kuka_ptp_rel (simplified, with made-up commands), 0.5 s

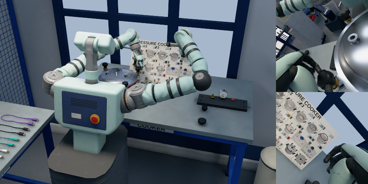R joints 105 107 -62 111 125 -96 65, 473 -378 1141, 0 0 -100, 100 -5 0, 28, tips 13 11 90, 13 67 91, 5 36 62. L joints 106 11 -47 43 151 -124 -28, 509 -109 1032, 0 0 -100, 67 74 0, 19, tips 16 -17 92, 14 -59 92, 6 -38 52. Torso joints 179. Base. Camera -1154 -606 1924, 82 25 -52, 28 -96 -1

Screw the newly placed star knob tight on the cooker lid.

R: GRIP(27.7)
L: GRIP(17.2)
L: SET_thumb({thumb_x 3.1, thumb_y 23.9, thumb_z 11.2})
L: SET_index({index_x -6.2, index_y -24.2, index_z 15.1})
